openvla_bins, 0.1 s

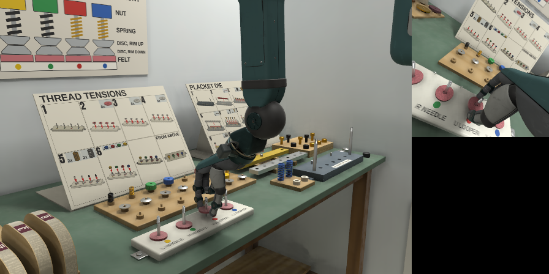R 2 149 785, -13 98 12, -61 -18 77, 16, tips 15 25 124, 16 68 126, 6 44 67. Camera 341, 0 -98 -20

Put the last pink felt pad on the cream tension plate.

128 129 128 128 128 128 4 128 128 128 128 128 128 128 128 128
